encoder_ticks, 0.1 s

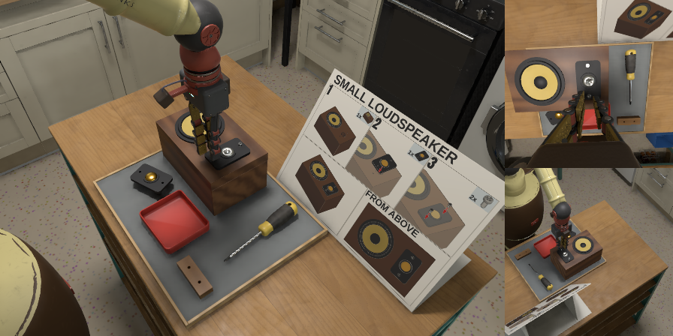R joints 15 6 31 93 0 50 -1, 549 -136 170, 0 0 -100, -24 -97 0, 18. Torso joints 255. Camera 120 -608 803, 52 43 -74, 64 -77 0
2216,2111,2403,3110,2047,2613,2038,18,255

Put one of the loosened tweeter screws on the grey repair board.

2215,2110,2406,3113,2047,2607,2039,18,255
